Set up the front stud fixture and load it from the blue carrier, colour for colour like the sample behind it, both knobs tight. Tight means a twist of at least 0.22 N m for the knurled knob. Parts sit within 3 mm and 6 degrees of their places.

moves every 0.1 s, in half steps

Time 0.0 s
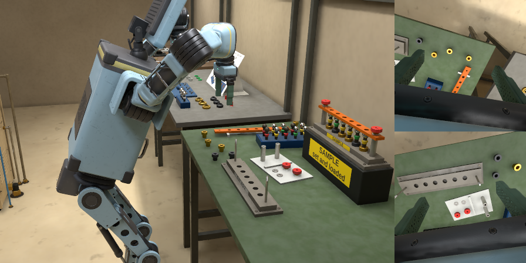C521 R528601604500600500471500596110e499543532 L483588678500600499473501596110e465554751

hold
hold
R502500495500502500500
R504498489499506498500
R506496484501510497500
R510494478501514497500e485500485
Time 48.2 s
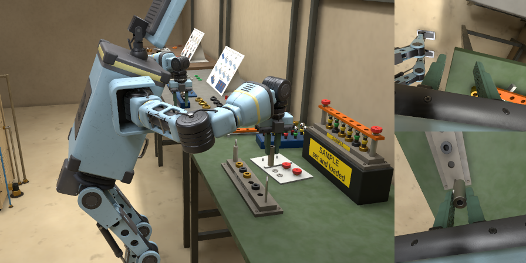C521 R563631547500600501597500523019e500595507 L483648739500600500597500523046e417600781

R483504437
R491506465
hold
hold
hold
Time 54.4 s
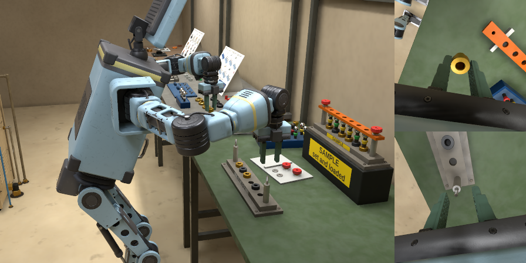C521 R562637546500600500597500523038e498596506 L519638695500600500584500554029e475600759

L513446479500484500500e520452480
L506472489500490500500
hold
hold
L501500502
hold
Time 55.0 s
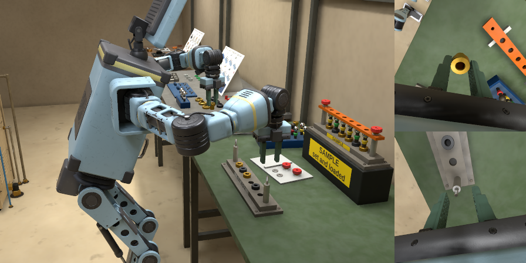C521 R562637546500600500597500523038e498596506 L520632693500600500581500559029e478594756

B501499494
B504498484
B506497472
B509496461
B511494451
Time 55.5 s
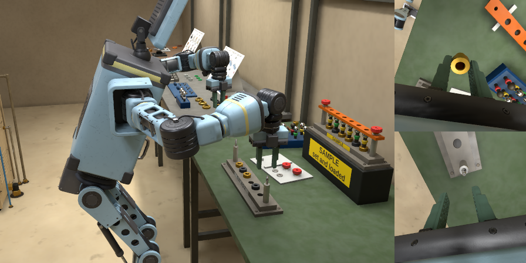C521 R556637533500600500599500513038e491596500 L529632683500600500586500550029e489594751

B512493442
B514492435
B515491429
B516491424
B517491422
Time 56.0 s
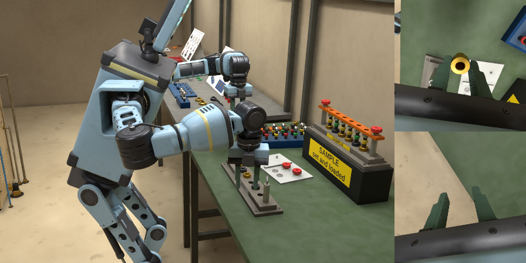C521 R535638499500600500599500487038e464596485 L547633651500600500596500527029e525594729

B517490421
B517490422
B516491426
B515491430
B513492436
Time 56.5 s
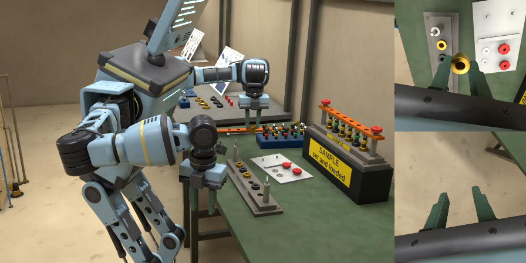C521 R503637470500600500592500460038e430596476 L557633613500600500600500499029e557594692

B512493443
B510495452
B508496462
B506497473
B504498485
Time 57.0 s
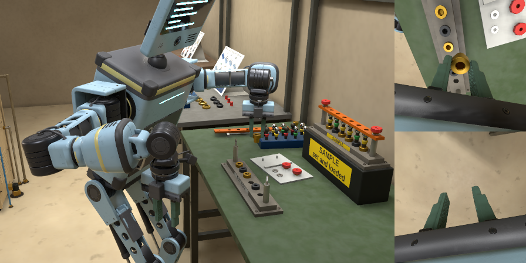C521 R482638459500600500585500447038e409596476 L557632592500600500599500484029e571594668

hold
hold
hold
hold
hold
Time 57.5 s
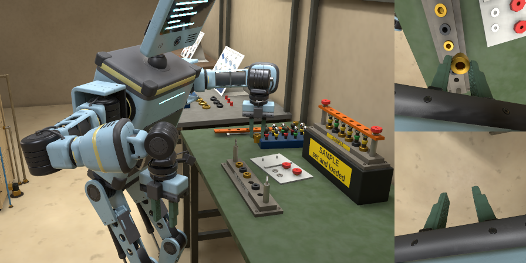C521 R482637459500600500585500447038e408596476 L557632592500600500599500484029e572594667

L498520486500492500500
L494542472500482500500
L491560460500474500500
L489570455500470500500
L487576451500468500500
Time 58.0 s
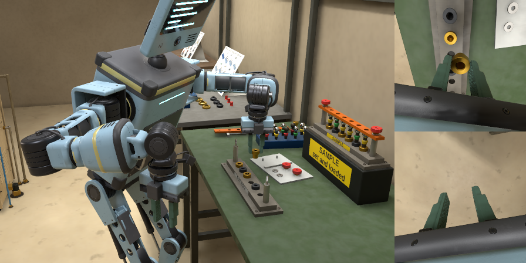C521 R482638459500600500585500447038e408596476 L555647583500600501600500504029e571600659

L491574454499468498500
L493562464499472498500
L494548476498480501500e496520480
L496524491498490501500
L499506498
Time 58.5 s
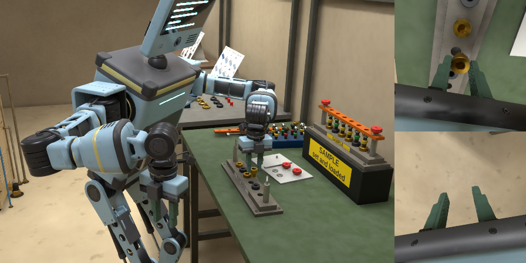C521 R482638459500600500585500447038e408597476 L553659576500600500597500523029e570607652

hold
hold
L492512497
L487524495
L488526497
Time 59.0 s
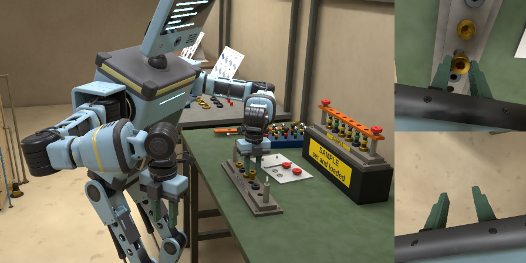C521 R482637459500600500585500447038e408597476 L552662575500600500597500523029e570609651

L495520498
L498520501
L500520500
L500522500
L500522500
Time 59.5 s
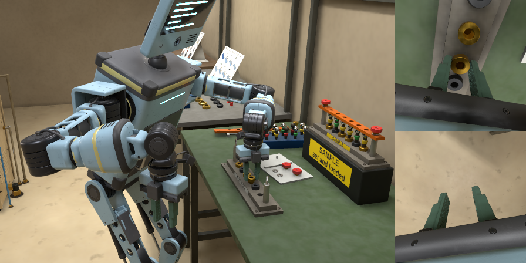C521 R482637459500600500585500447038e408597476 L551668575500600500597500523029e569612651

L500516500
hold
hold
L500500500500500500515
hold
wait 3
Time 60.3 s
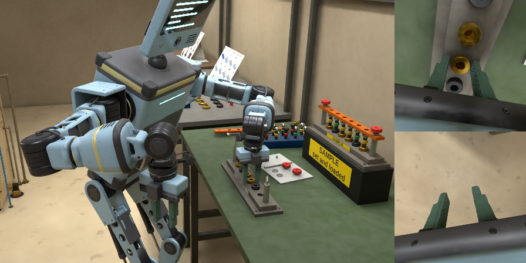C521 R482637459500600500585500447038e408597476 L551670575500600500597500523042e569613651

hold
L501496502
L502472505
L507448516500498500500
L522452549500494500500
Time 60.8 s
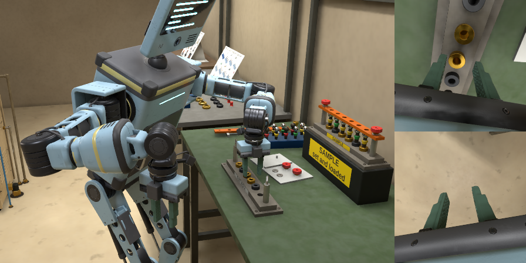C521 R482638459500600500585500447038e408597476 L552662578500600500597500524044e570610653

L537472584500492500503e512478587
L545482603500492500500e507482606
L544486605501490502500e498484606
L545486603501490502500
L545484603502490499500
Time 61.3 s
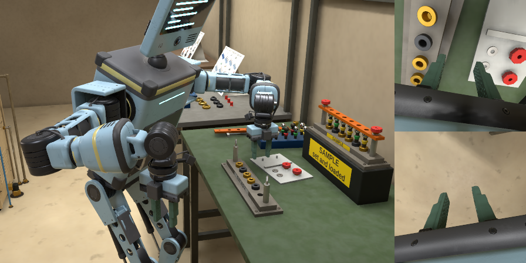C521 R482637459500600500585500447038e408596476 L564658602500600499595500531047e570606680

L542488602502492499500
L545488603500492500500
L546486604500490500500
L546486604503490501500
L544486601503490501500
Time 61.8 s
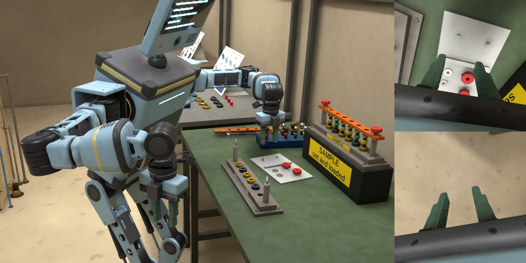C521 R482637459500600500585500447038e408596476 L577654633500600500592500540047e562603707

L544486601500490500500
L546486604500490500500e452482569
L545486603500492500500e452482560
L545486603502490499500
L545488603502490499500
